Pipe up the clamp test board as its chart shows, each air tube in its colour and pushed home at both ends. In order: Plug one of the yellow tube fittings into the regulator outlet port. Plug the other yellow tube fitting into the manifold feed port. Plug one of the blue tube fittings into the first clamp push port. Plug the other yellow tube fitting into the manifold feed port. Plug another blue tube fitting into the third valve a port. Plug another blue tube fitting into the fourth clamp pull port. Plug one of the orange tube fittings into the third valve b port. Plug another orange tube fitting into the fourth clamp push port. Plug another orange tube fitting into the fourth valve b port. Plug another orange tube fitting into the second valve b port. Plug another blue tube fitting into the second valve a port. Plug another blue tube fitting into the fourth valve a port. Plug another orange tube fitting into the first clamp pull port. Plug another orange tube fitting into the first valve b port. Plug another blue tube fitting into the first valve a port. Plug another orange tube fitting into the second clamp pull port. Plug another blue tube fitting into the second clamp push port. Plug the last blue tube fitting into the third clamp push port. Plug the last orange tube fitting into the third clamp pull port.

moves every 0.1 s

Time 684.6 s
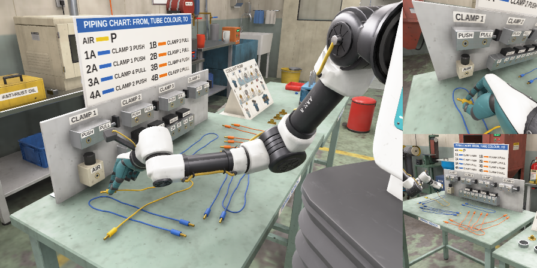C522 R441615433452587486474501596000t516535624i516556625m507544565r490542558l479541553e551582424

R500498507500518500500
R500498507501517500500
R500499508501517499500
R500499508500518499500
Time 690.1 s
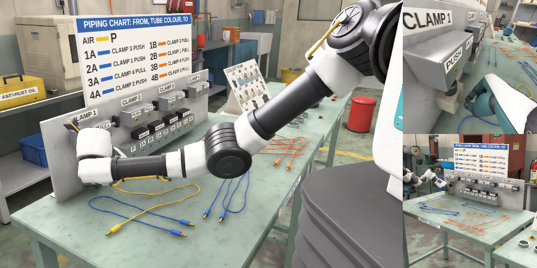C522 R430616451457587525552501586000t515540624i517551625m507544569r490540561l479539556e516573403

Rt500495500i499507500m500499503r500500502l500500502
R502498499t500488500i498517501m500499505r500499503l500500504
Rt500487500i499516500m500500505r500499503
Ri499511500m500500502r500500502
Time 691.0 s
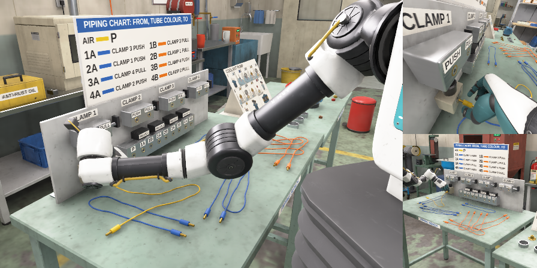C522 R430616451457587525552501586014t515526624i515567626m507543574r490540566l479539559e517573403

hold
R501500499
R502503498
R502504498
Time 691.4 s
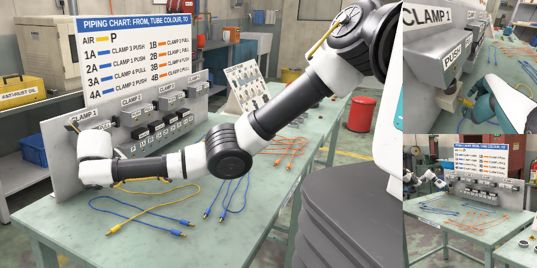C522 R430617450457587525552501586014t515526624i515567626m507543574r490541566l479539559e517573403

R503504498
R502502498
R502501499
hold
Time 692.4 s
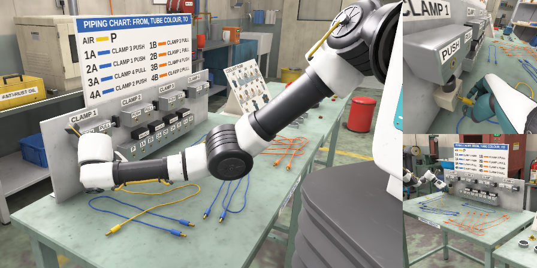C522 R430618450457587525552501586008t515530624i515562626m507543574r490541566l479539559e517573402

Ri501494500
R501498499t499503500i500494500
Rt500504500i500499499
Rt499500500i500497499
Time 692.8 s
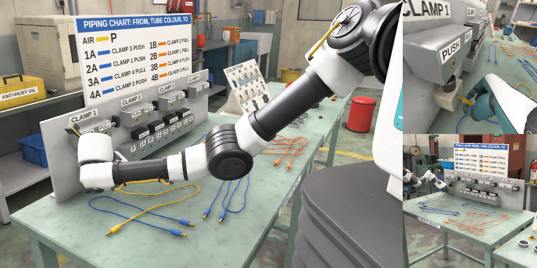C522 R430619450457587525552501586003t515532624i516557626m507543574r490541566l479539559e517573402

Rt500505498i501492497m500500499r500500499
Rt501510497i502486496m500500497r500500497l500500497
Rt502514495i503484494l501500497
Rm500500497r500500497
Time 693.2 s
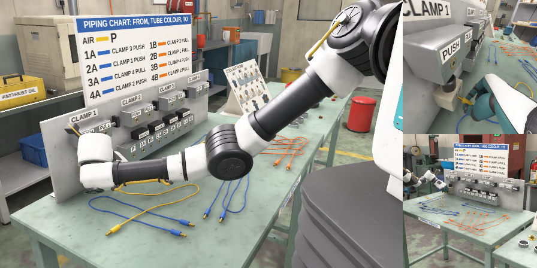C522 R430619450457587525552501586001t515533624i516555626m507543572r490540563l479539557e517573402

Rt501514496m500500497r500500497l501501498
Rm500500497l500500498
Rm500500497r500500497l500500498
Rm500500497r500500497l500500498
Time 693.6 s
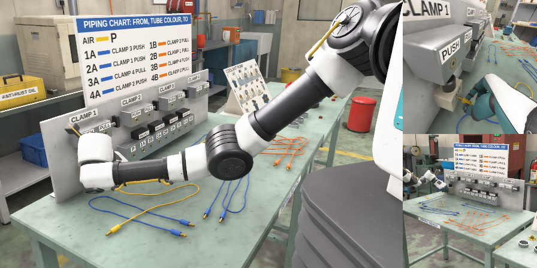C522 R430619450457587525552501586001t516533624i517555625m507543568r490540560l479539555e517573402

hold
Ri502486495m500500497r500501497l500501498
hold
hold
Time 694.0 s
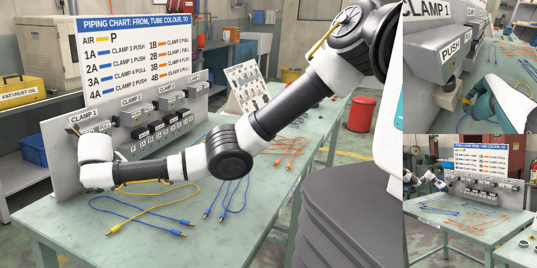C522 R430618450457587525552501586001t515534624i517556626m507544565r490541558l479540553e517573402

R501497499i502485494m500501498r499501499l500501499
hold
R501496499
R501495499
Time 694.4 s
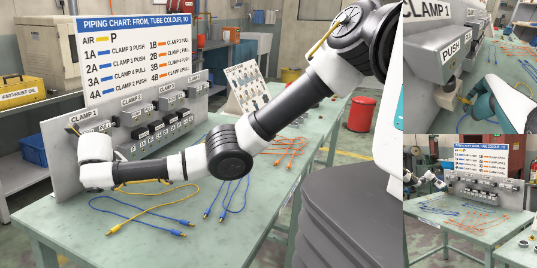C522 R430618450457587525552501586001t515534624i516555626m507545563r490542556l478541551e517573402

hold
hold
hold
R502497500
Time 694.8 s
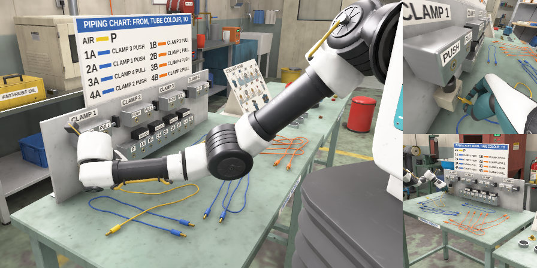C522 R430618450457587525552501586001t515534624i516555626m507545563r490542556l478541551e517573402

R502496501
hold
R501496501
R501497501
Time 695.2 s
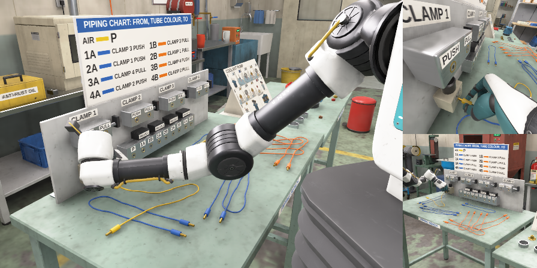C522 R430617451457587525552501586001t515534624i516555626m507545563r490542556l478541551e517573403

R500497501
R499497501
R498497501
hold
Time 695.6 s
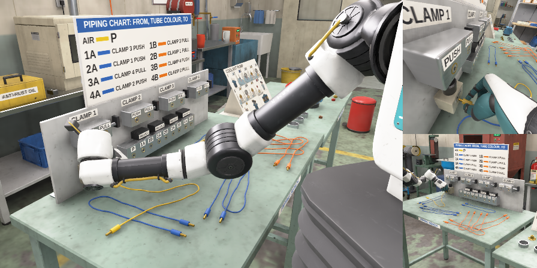C522 R430617451457587525552501586001t514534624i516555626m507545563r490542556l478541551e516573403

R498498501t504513496i502486495r500501499
hold
hold
hold
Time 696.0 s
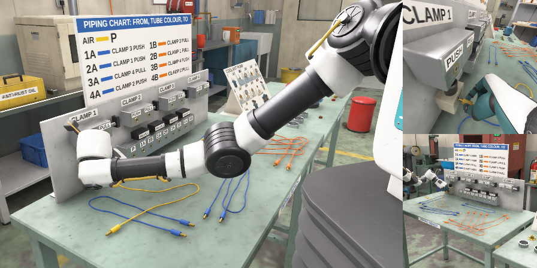C522 R429617451458587525552501586001t514534624i516555626m507545563r490543556l478541551e516572403

hold
R499498501
R498498502
R497497502
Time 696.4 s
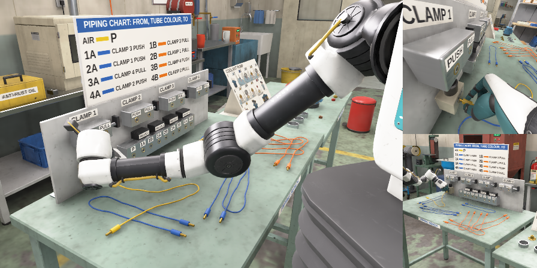C522 R429617452458587525552501586001t514534624i516555626m507545563r490543556l478541551e515572403

R497497502
R497498502t505514496
hold
hold
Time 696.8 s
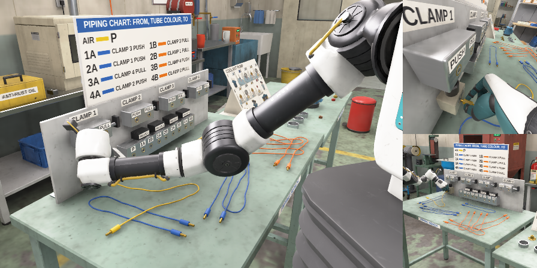C522 R429617452458587525552501586001t513534624i516555626m507545563r490543556l478541551e514571403

hold
Rt507521492i504479491
Rt508529487i506472485
hold
Rt508530487i506470485
Rt508530486
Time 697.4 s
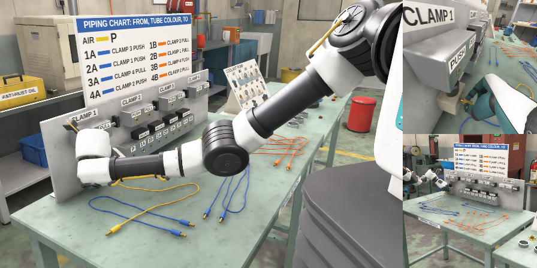C522 R429617452458587525552501586000t513535624i516555626m507545563r490543556l478541551e514571403

R497499502
R496499502
R496499503
R495499503
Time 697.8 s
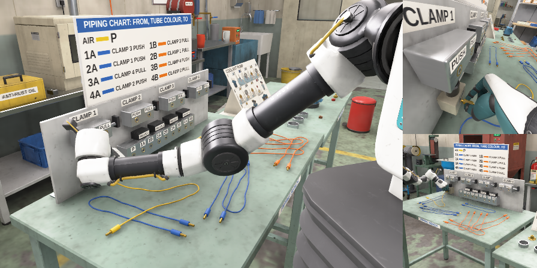C522 R428617452458587525552501585000t513535623i516555626m507545563r490543556l478541551e514571402

R494499503
Rt510529487
Rt506528488i507468483
hold
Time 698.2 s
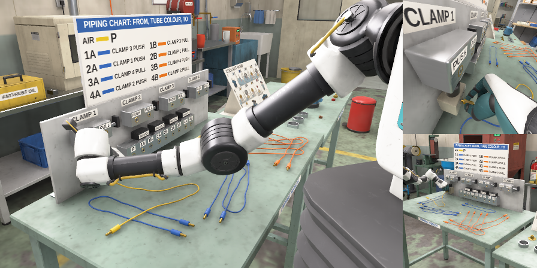C522 R428617452458587525552501585000t511536623i516555626m507545563r490543556l478541551e513570402

hold
R497500502
R499501500t509529487i506470484
R500501499
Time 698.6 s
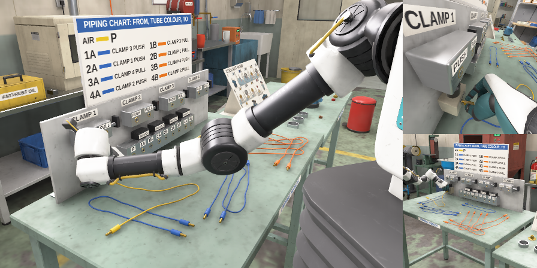C522 R428616453457587525552501585000t510535623i516553626m507545563r490543556l478541551e513570402

R501501499
R502501498
R502501498
hold
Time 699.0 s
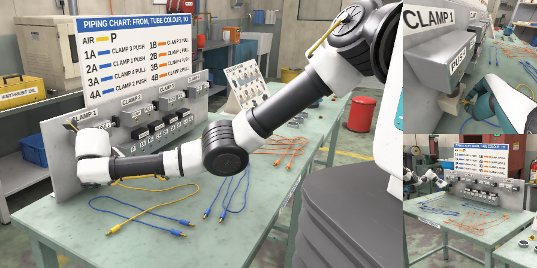C522 R428616452457587525552501585000t511535624i517553626m507545563r490543556l478541551e514571403

hold
R502501498
R503501498
R504501497
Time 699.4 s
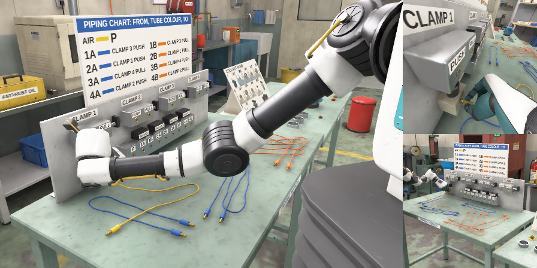C522 R428616452457587525552501586000t512535624i517553626m507545563r490543556l478541551e515572403

R505500497
hold
hold
hold
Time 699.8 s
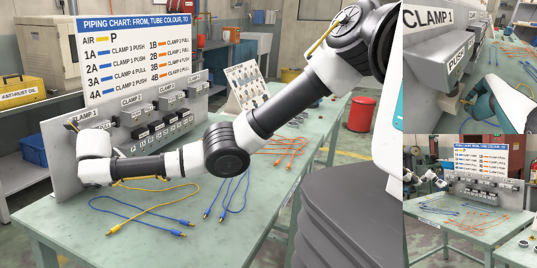C522 R429616452457587525552501586000t513535624i517553626m507545563r490543556l478541551e516572403

Rt503516495i502485494
Rt499500500i500499500
Rt500498500i500502500
Rt500496500i500504500
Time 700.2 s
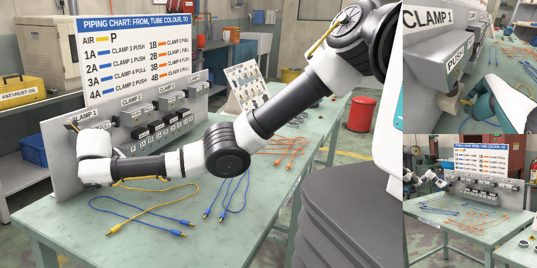C522 R429616452457587525552501586002t513532624i517556626m507545563r490543556l478541551e516572403

Rt501491499i499512499m500500502r500499502l500499502
R502500499t502491500i499513499m500499505r500497503l500499504
Rt502496500i499509499m500499504r500498506l500499503
Rt501501501i499502500m499499507r500499504l501499505
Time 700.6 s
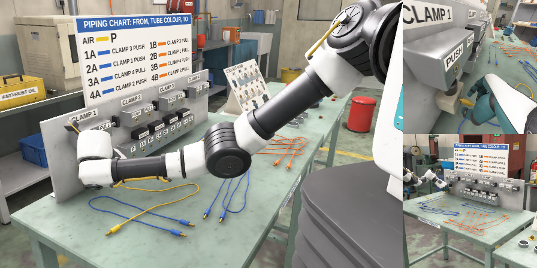C522 R429617452457587525552501586016t514525624i516568625m507544567r490540560l478540555e516572403

Rm499500506l501499504
Rm500500503r500500502l501499504
Rm500500502r500500502l500500502
Ri500499500m500500502r500500502
Rr500500502l500500501
Rr500500502
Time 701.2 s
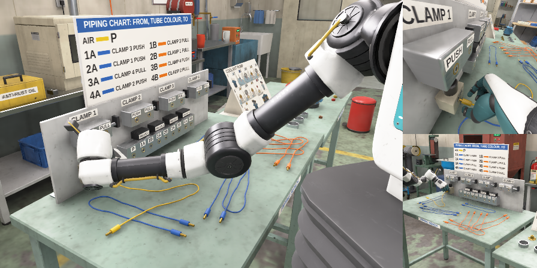C522 R429617452457587525552501586013t515527625i515567625m506543574r490540564l478539559e516572403

Rr500500502
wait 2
R504498496
R507498493
R509498492
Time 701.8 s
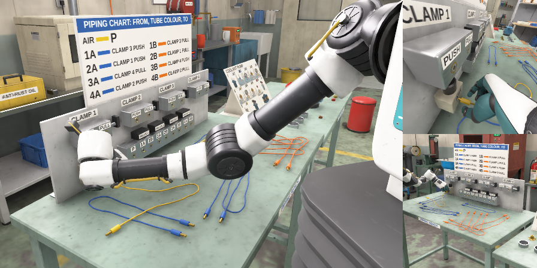C522 R431617450457587525552501586013t515527625i515567625m506543574r490540566l479539560e517574403

R510498492
R509498494
R506498496
R503498498
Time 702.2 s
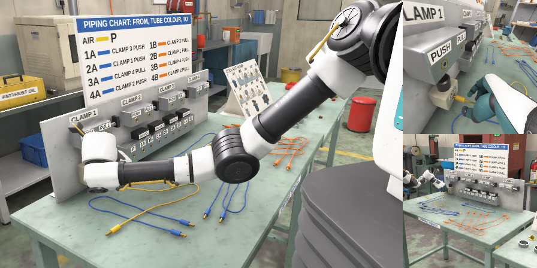C522 R433617448457587525552501586013t515527625i515567625m506543574r490540566l479539560e521576403

hold
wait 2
Rt500506500i500495500
hold
Rt500506500i500495500
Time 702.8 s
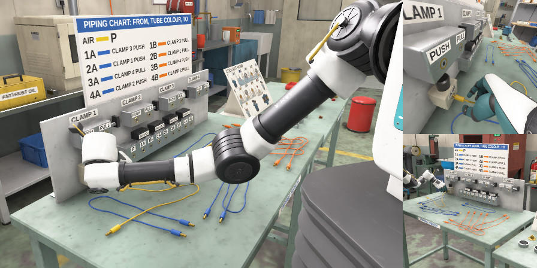C522 R434617448457587525552501586007t515531625i515563626m506543574r490540566l479539560e521576403

Rt500506500i500494500
Rt501505499i501495499
Rt501514495i502486495m500500498r500500498l500500498
Rt500501500i500499500m500500501r500501500l501500500
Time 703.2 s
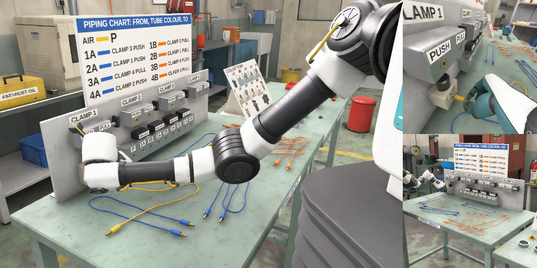C522 R434617448457587525552501586000t515537624i516557625m506543574r490540566l479539560e521576403

Rr500500501
Rt500501500i500499500m500500501r500500501
Rt500499500i500501500
Rt500499500
hold
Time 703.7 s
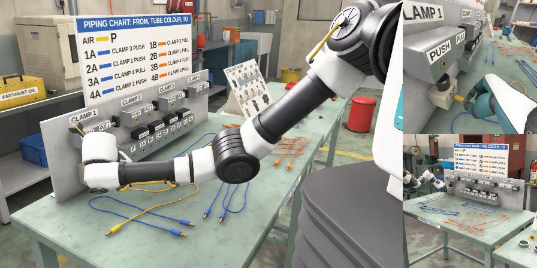C522 R434617448457587525552501586000t515538624i516556625m506543574r490540566l479539560e521576403

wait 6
R501499499t500502500i500499500
R499499500t501508498i501493498m500500498r500500498l500500498
Rt500503499i500498499m500501500r500500499l499500500
R499498501t501509497i501492497m500500498r500500498l500500498
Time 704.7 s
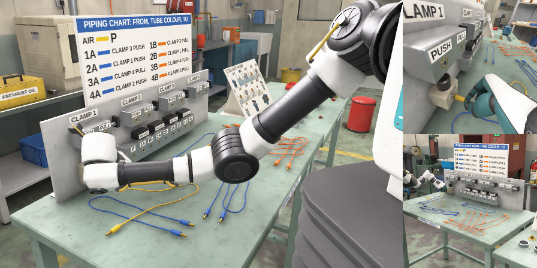C522 R433618448457587525552501586000t515540624i516555625m506543573r490540565l479539559e520576403

R498498501t500501500i500500501m500500501r500500501l500500501
R497498502t501506498i501495498m500500499r500500499l500500499
R496498502t502512496i502489496m500500497r500501498l500501498
R496498502t502513496i502487495r500500497l501500497
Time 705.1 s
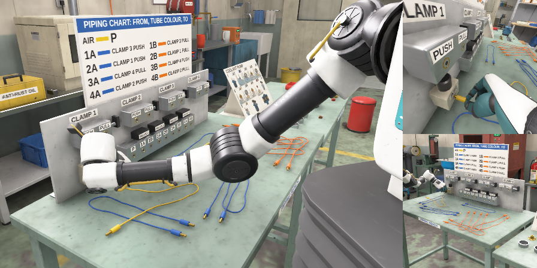C522 R433618449458587525552501586000t514541623i516556625m506544572r490540564l479539558e519575403

R495497502t502505498i501494498m500500497r500500497l501501497
R494497503m500500497r500500497
R494498503m500500497l500500498
R494498502t502505499m500500497r500501498l500501498
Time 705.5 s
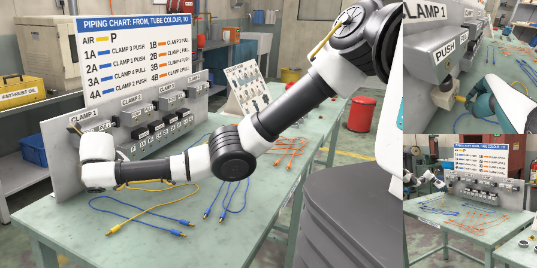C522 R432618449458587525552501585000t513540623i516556625m506544568r490541560l479540555e518574403

R494498502
Rm500500499r500501500l500501500
Rm500500501l500500501
Rl500499501
hold
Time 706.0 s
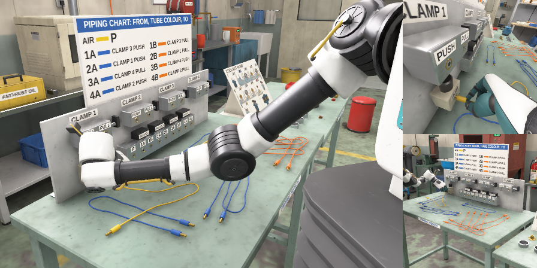C522 R432618449458587525552500585000t512541623i516556625m506544567r490542560l479541554e517574402

hold
hold
hold
hold
hold
hold
Rm500500499
hold
hold
hold
Rl500500499
Rr500500499
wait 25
R494498502
R493498502
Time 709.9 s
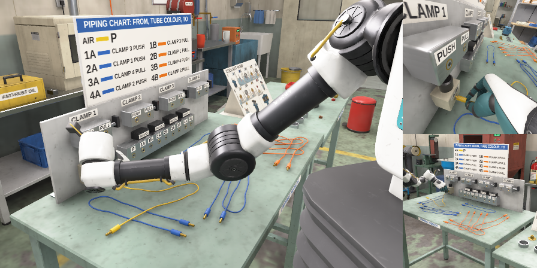C522 R432618449458587525552500585000t512542623i516556625m506544567r490541559l478540554e517574402

R493498503
R492497503
hold
hold
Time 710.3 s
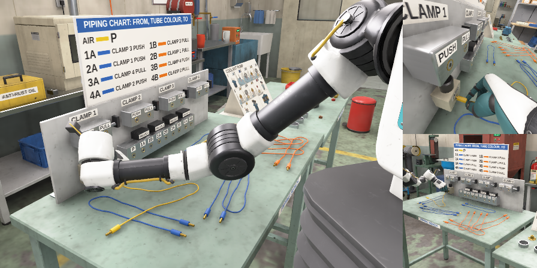C522 R432617450458587525552500585000t511542623i516556625m507544567r490541559l478540554e517573402

hold
R495498501
R498498500
R500499499
R501499498
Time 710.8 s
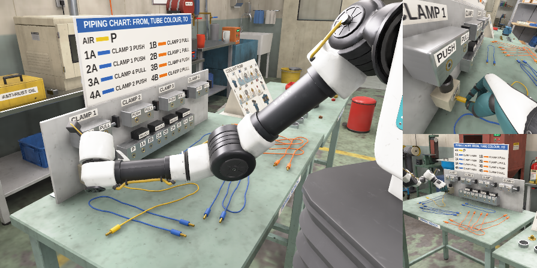C522 R432617449458587525552501585000t512542623i516556625m507544567r490541559l478540554e518574403

R502499497
R502499497
R502499498
hold
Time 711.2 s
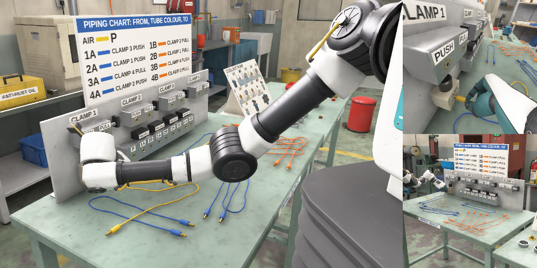C522 R432617449457587525552501586000t513542623i516555625m507544567r490541559l478540554e519575403

Rt502505498i501493498m500500498r499501499l500501499
Rr499501498
Rm500500497l501501498
Rm500501498r500501498
R499498500i501495498
R497498501
R496498502t502505499
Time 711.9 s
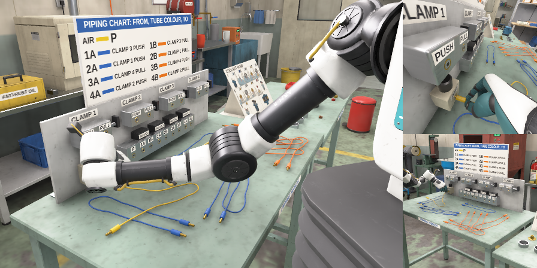C522 R432617449457587525552501586000t513541623i516554625m507545563r490543557l479541551e519575403

R495498502t502507498i501493498
R494498503t503508498i502492498
R492498504t503504499i501495499m500500501
R491497504i501495498r500499501l500500501
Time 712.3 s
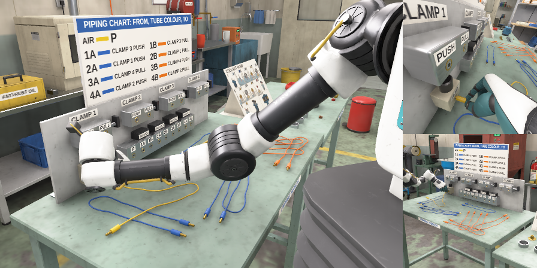C522 R432617449458587525552500585000t513541623i516555625m507545564r490543556l479541551e517574402

R490497504t503505499
R489498505t503503500i500496499m500499501
R491499504501500501500i501496499m500499502r500500502l500499501
R492498503l501499502
